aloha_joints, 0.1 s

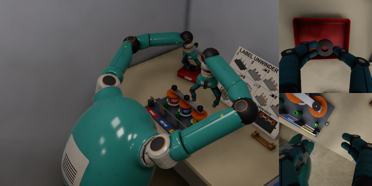R joints 141 58 -80 105 122 -94 130, 413 -61 1086, 0 1 -100, 63 -78 -1, 75, tips 0 -47 145, 12 45 147, -12 45 147. L joints 108 70 -78 71 -91 75 -44, 680 351 926, 30 4 -95, 32 -94 7, 33, tips 0 25 145, 12 -25 146, -12 -25 146. Torso joints 399. Base. Camera -437 -959 2104, 39 68 -63, 86 -51 -2
[1.892, 1.223, -1.361, 1.234, -1.588, 1.305, -0.773, 0.26, 0.000, 0.025, 0.145, 0.012, -0.025, 0.146, -0.012, -0.025, 0.146, 2.465, 1.006, -1.390, 1.825, 2.132, -1.649, 2.274, 0.59, 0.000, -0.047, 0.145, 0.012, 0.045, 0.147, -0.012, 0.045, 0.147, 0.399, 0.000, 0.000, 0.000]

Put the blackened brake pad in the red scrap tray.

[1.859, 1.216, -1.361, 1.222, -1.594, 1.266, -0.762, 0.15, 0.000, 0.016, 0.142, 0.012, -0.017, 0.144, -0.012, -0.018, 0.144, 2.465, 1.005, -1.391, 1.824, 2.132, -1.649, 2.273, 0.60, 0.000, -0.047, 0.145, 0.012, 0.046, 0.147, -0.012, 0.046, 0.147, 0.399, 0.000, 0.000, 0.000]
